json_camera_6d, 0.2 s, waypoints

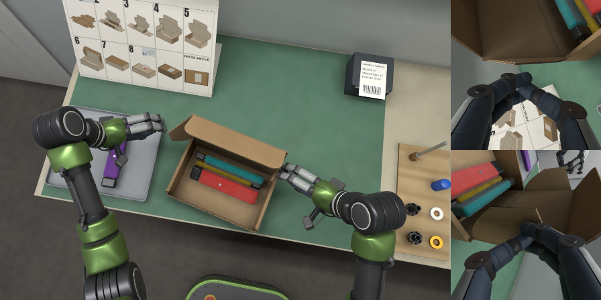R 138 55 810, -73 -42 54, -33 -48 -81, 0, tips 0 -1 143, 12 1 145, -12 3 145. L -161 -59 837, 85 -19 50, -41 37 83, 0, tips 0 0 143, 12 -1 145, -12 -4 145. Base. Camera 1760, 1 -26 -97
{"right": {"position": [0.138, 0.055, 0.810], "rotation": [-0.602, 0.770, -0.210, -0.330, -0.479, -0.813], "gripper": 0.000, "thumb": [0.000, -0.001, 0.143], "index": [0.012, 0.001, 0.145], "middle": [-0.012, 0.003, 0.145]}, "left": {"position": [-0.161, -0.059, 0.837], "rotation": [0.344, 0.908, -0.241, -0.406, 0.375, 0.834], "gripper": 0.000, "thumb": [0.000, 0.000, 0.143], "index": [0.012, -0.001, 0.145], "middle": [-0.012, -0.004, 0.145]}, "base": [0.000, 0.000, 0.000]}

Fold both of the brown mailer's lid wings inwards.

{"right": {"position": [0.137, 0.055, 0.810], "rotation": [-0.602, 0.770, -0.210, -0.330, -0.479, -0.813], "gripper": 0.000, "thumb": [0.000, 0.010, 0.137], "index": [0.012, -0.008, 0.141], "middle": [-0.012, -0.005, 0.141]}, "left": {"position": [-0.155, -0.060, 0.832], "rotation": [0.352, 0.907, -0.233, -0.404, 0.372, 0.836], "gripper": 0.000, "thumb": [0.000, -0.001, 0.141], "index": [0.012, 0.000, 0.143], "middle": [-0.012, -0.004, 0.144]}, "base": [0.000, 0.000, 0.000]}
